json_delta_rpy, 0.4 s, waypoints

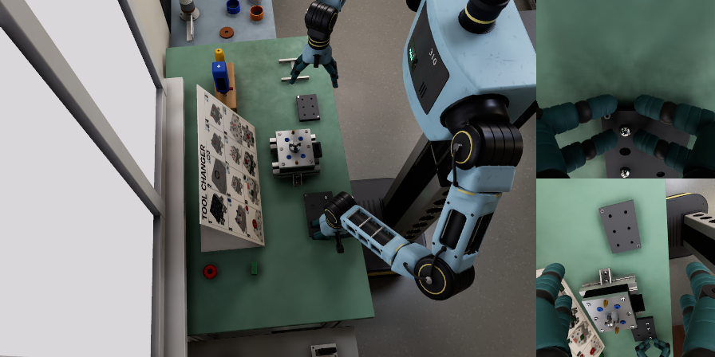R 301 -234 1030, 3 13 -99, -98 20 0, 112, tips 19 -66 131, 19 66 131, -19 66 131, -19 -66 131. L 290 209 845, 0 0 -100, 100 0 0, 13, tips 19 14 109, 19 -15 109, -19 -15 109, -19 14 109. Base. Camera 482 577 2106, -1 -41 -91, -100 8 -2

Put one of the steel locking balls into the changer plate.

{"right": {"thumb": {"thumb_x": 0.0, "thumb_y": -0.4, "thumb_z": 0.0}, "index": {"index_x": 0.0, "index_y": 0.3, "index_z": -0.1}, "middle": {"middle_x": 0.0, "middle_y": -0.5, "middle_z": 0.4}, "ring": {"ring_x": 0.0, "ring_y": -0.3, "ring_z": -0.1}}, "left": {"position": {"x": 1.3, "y": 0.4, "z": -3.5}, "grip": 0.11, "thumb": {"thumb_x": 0.0, "thumb_y": 0.0, "thumb_z": -0.1}, "index": {"index_x": 0.0, "index_y": -0.1, "index_z": -0.1}, "middle": {"middle_x": 0.0, "middle_y": -0.1, "middle_z": -0.1}, "ring": {"ring_x": 0.0, "ring_y": 0.3, "ring_z": -0.1}}, "base": {"forward": 0.0, "left": -0.1, "turn_left": 0.0}}
